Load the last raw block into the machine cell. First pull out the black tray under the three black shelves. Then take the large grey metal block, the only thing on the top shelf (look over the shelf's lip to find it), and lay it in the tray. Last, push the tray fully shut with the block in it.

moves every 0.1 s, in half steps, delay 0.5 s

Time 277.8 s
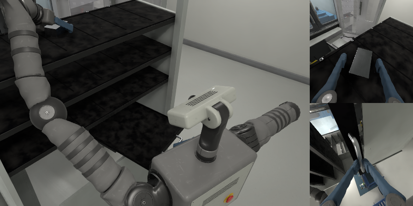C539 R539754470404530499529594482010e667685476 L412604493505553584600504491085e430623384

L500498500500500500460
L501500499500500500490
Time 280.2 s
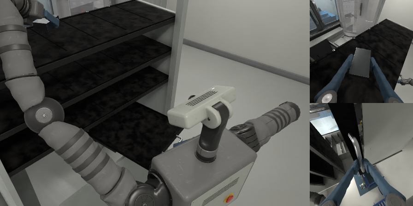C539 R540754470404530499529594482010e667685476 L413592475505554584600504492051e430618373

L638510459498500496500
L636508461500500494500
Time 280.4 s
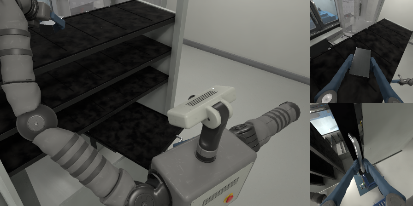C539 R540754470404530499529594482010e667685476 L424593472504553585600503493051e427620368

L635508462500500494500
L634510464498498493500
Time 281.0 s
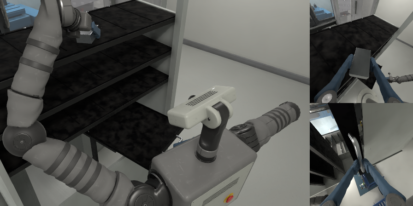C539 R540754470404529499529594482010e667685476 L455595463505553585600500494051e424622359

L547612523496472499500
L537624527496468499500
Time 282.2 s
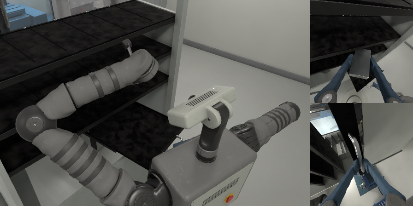C539 R540754470404529499529594482010e667685476 L485646472469558576592497540051e429619373

L533628532497466497500
L529628531496466499500
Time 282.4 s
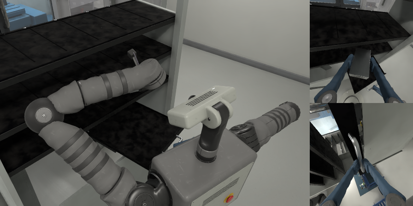C539 R540754470404529499529594482010e667685476 L486655474463558572588497547051e433618381

L522630533497468500500
L516630536497472500500
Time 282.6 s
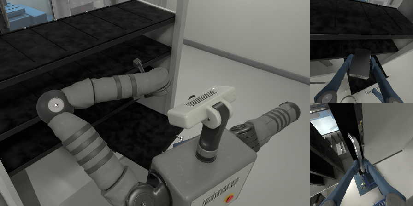C539 R540754470404529499529594482010e667685476 L489669478454560566581498558051e438618390

L508632539497478500500
L500632540496484502500
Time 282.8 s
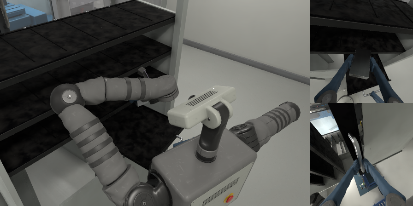C539 R540754470404529499529594482010e667685476 L490677480450560562577498564051e445619399

L493632542497488503500e539568567
L490632542497488503500e540564557
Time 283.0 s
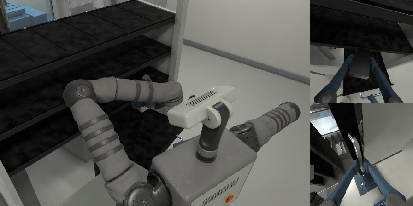C539 R540754470404529499529594482010e667685476 L492691484442561554568499573051e451622408

L487630542499490501500e537572554
L487630542499490501500
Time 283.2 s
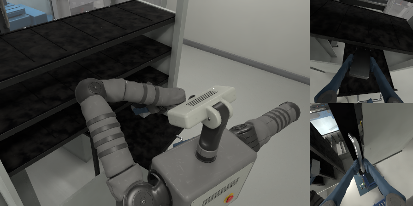C539 R540754470404529499529594482010e667685476 L492700486439561551564499577051e456627416

L484626542499492501500
L484622539499492501500
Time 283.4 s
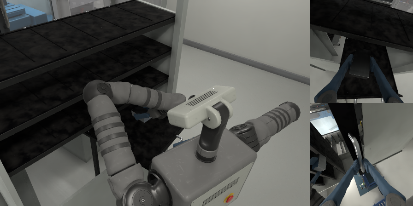C539 R540754470404529499529594482010e667685476 L491711490437561547561501580051e460634423

L482612532497494500500
L484600524
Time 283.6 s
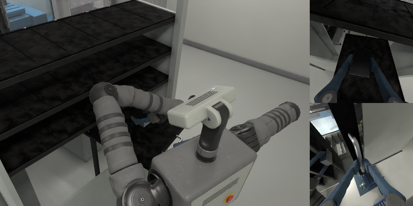C539 R540754470404529499529594482010e667685476 L490722493434561545558502582051e463639427

L487578515
L491558508
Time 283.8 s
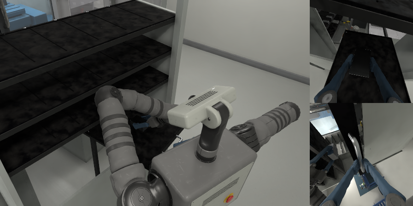C539 R540754470404529499529594482010e667685476 L489733497433561543555503583051e466647432

L495536503500500500500
L497522500
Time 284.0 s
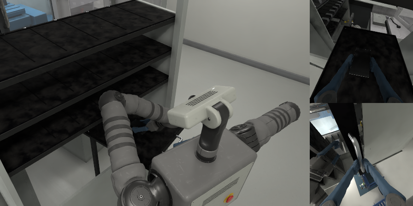C539 R540754470404529499529594482010e667685476 L487743500431560540553503585051e468655435

hold
hold
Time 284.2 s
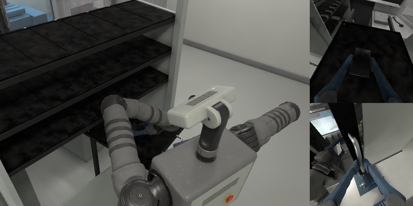C539 R540754470404529499529594482010e667685476 L486751502431561540553504585051e468661436

hold
L499504499499500499538
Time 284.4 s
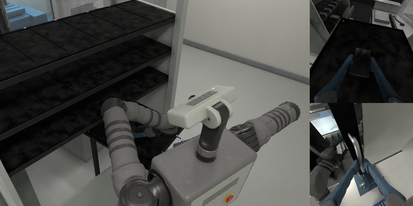C539 R540754470404529499529594482010e667685476 L485755502431561540553504585051e468663437

hold
hold
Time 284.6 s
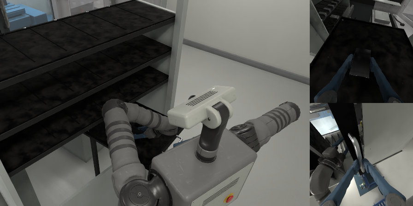C539 R540754470404529499529594482010e667685476 L485756502431560540553504585051e468664437

L500504500
hold
hold
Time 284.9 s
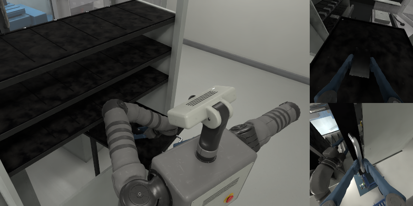C539 R540754470404529499529594482010e667685476 L485756502431560540553504585051e468664437

hold
L503492497
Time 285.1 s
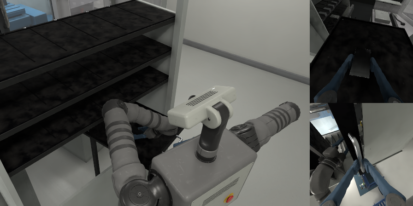C539 R540754470404529499529594482010e667685476 L485756502431561540553504585075e468664437

L508482494
L518462489
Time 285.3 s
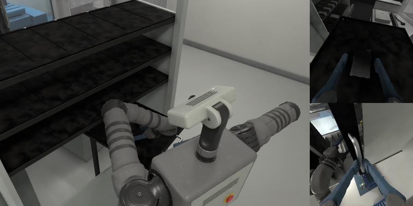C539 R540754470404529499529594482010e667685476 L485756502431561540553504585089e468664437

L529444483501500499505
L542428473503502497500
R500502500 L554420463501502493515
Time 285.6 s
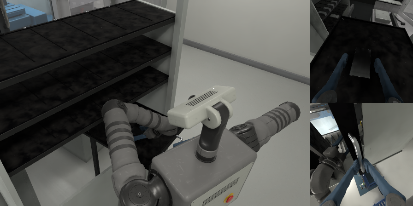C539 R540754470404529499529594482010e667685476 L485756502431561540553504585089e468664437

R492502503 L567418452502504489500
R481502512 L577420446503506484518
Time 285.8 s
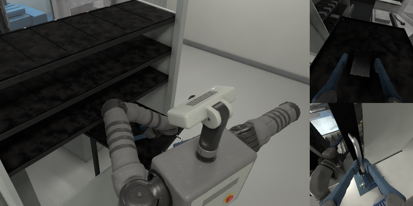C539 R540754470404529499529594482010e667685476 L486754501431561540553504585089e468662437

R456502528 L586420440503508481500
R433500542 L588418439504510480507
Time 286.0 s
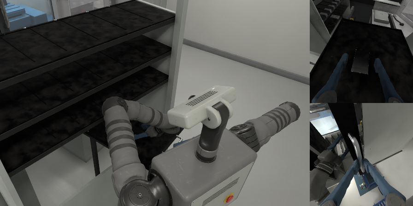C539 R540754470404529499529594482010e667685476 L489748499432561540553503585089e469658436

R413500556500498500500 L583422443503508481500
R398500564 L573432447502508483503
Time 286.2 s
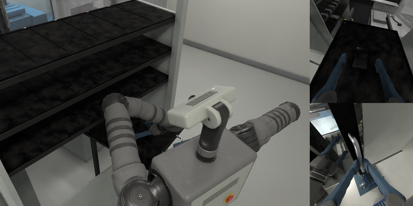C539 R540754470404529499529594482010e667685476 L495741496434563542554501584104e469653435

R391502569500498500500 L554448460501504487500
R388502569499498501500e410540565 L536466471501504490500
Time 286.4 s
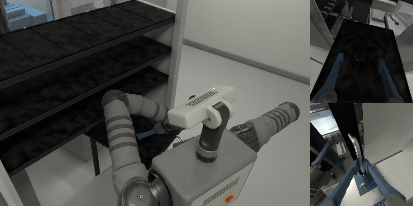C539 R537754472404530499529594482010e666687478 L502734491439566544556497583114e469648433

R389504568 L519482485
R391504566499498501500
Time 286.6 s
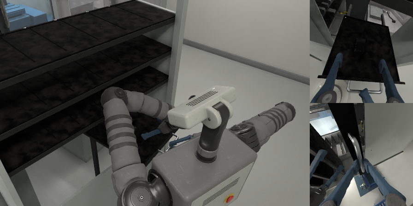C539 R531754476405530499530594482010e662690481 L510727486444568547559493581121e469644432

R391504566 L501498499
R391504566500498500500
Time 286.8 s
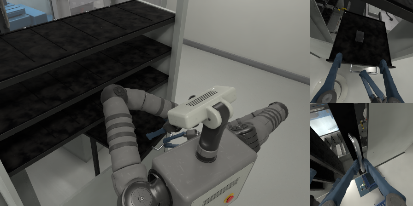C539 R522754482405530498530594482010e656694487 L515722482448571548560490580124e470641431

R389504568500498500500
R389504568
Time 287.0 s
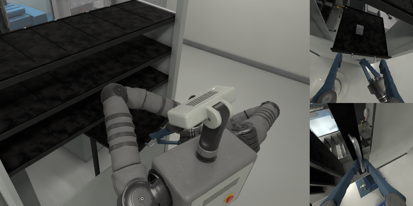C539 R513754488405530497530594482010e648697492 L518720480450571549560488579124e470640430

R392504565499498501500
R396504563
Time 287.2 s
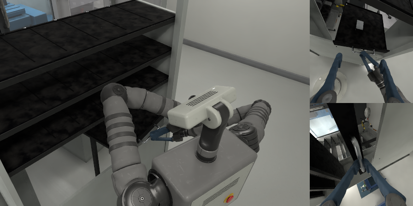C539 R501754495405530497530594481010e640699497 L518720480450571549560488579124e470640430

R409504558
R420502552
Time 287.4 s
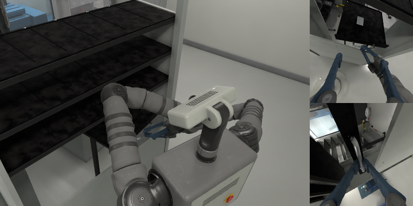C539 R495754499405530496530594482010e632702500 L518720480450572549560488579124e470640430

R435502544
R448502534
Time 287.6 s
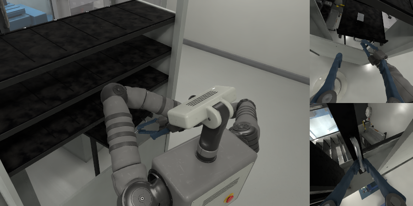C539 R486754505405530495530594482010e625706502 L518720480450572549560488579124e470640430

R464502522500500500500
R477502514
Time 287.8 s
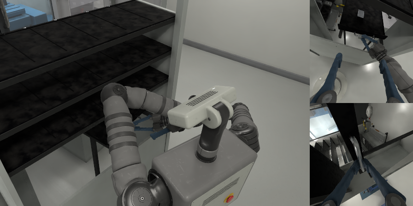C539 R477754510405530495530594482010e618713501 L518720480450572549560488579124e470640430

R488502508
hold
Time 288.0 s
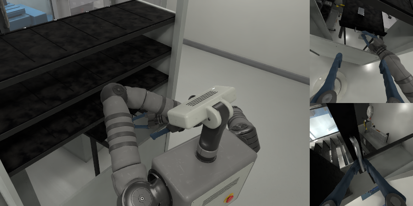C539 R470754515405530494530594482010e613717501 L518720480450572549560488579124e470640430

hold
hold
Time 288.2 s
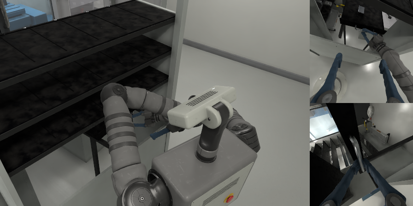C539 R468754516405530494530594482010e609719500 L518720480450572549560488579124e470640430

hold
hold
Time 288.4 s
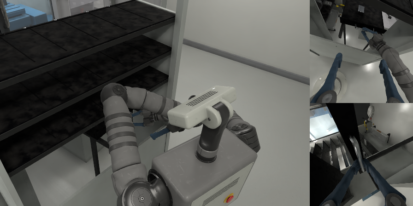C539 R468754517405530494530594482010e608719500 L518720480450572549560488579124e470640430

hold
L497502503
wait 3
R492502506501502501534
hold
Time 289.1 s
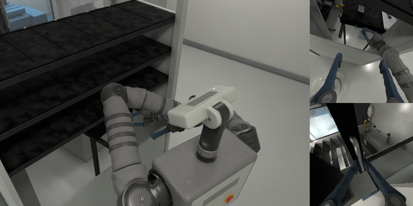C539 R468754517405530494530594482010e608720500 L518720480450572549560488579124e470640430

hold
R493502502500500500500
